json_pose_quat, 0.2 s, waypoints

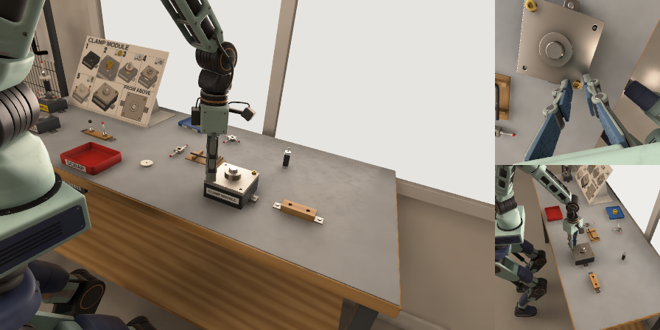R 389 -161 80, 0 0 -100, -75 -66 0, 21. Base. Camera -116 -554 468, 76 43 -49, 54 -83 11
{"arm": {"position": [0.389, -0.161, 0.080], "rotation": [0.000, 0.911, -0.413, 0.001], "gripper": 0.021}, "base": [0.000, 0.000, 0.000]}

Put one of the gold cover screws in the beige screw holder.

{"arm": {"position": [0.390, -0.161, 0.081], "rotation": [0.000, 0.797, -0.603, 0.001]}}
